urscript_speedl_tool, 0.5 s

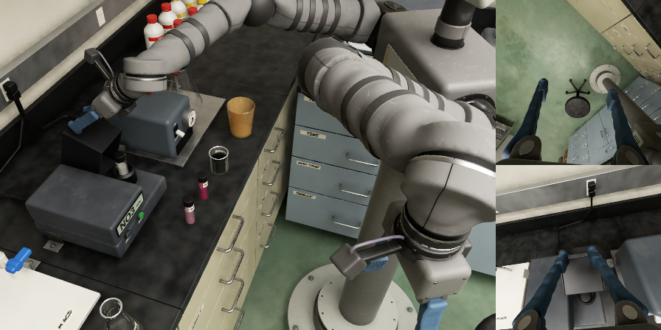R -379 648 811, -72 65 25, 33 0 95, 42. L 185 523 271, 0 100 0, -17 0 99, 124. Camera 890, 0 70 71, 100 -1 0

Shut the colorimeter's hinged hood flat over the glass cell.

speedl(in_tool([-0.170, 0.000, -0.100, 0.01, -0.09, 0.00]), a=5) # right
rq_move(182) # right
speedl(in_tool([0.000, 0.000, 0.000, 0.00, 0.00, 0.00]), a=5) # left
rq_move(0) # left
